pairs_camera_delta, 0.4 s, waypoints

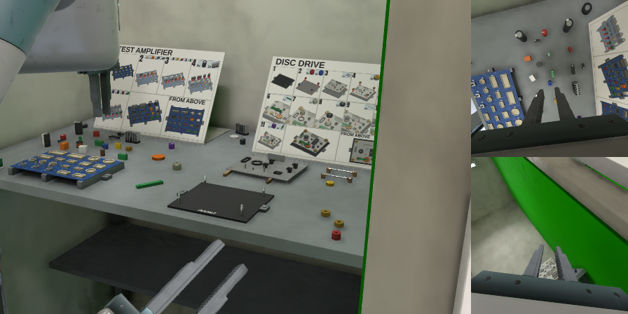R -13 130 696, 65 -62 44, 69 73 2, 30. L -391 -134 1653, 0 95 31, 47 -27 84, 28. Base. Camera 512, 1 -95 -31

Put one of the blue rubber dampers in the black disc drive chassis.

R: position x=+0 y=+0 z=+0 rotation rx=+0.1 ry=+0.0 rz=+0.0 | L: position x=+2 y=+95 z=+32 rotation rx=+0.5 ry=-0.1 rz=+0.3 | base forward=+0 left=+0 turn_left=+0.0
